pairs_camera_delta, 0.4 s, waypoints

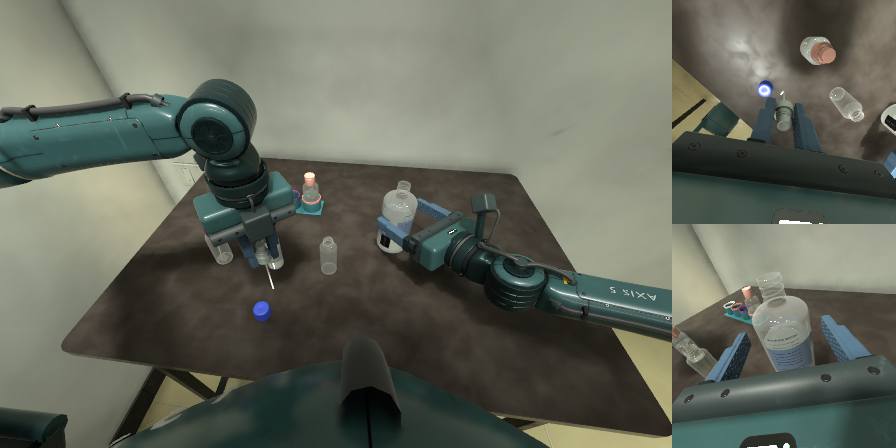R 129 -18 503, -53 -47 71, 84 -38 38, 89. L -113 46 404, 0 71 71, 84 -38 38, 22. Base. Head 5 45. Camera 441, 0 -71 -71

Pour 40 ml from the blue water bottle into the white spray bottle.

R: position x=-11 y=-15 z=+14 rotation rx=+0.0 ry=+0.1 rz=+0.0 | L: position x=+0 y=+0 z=+0 grip=-22
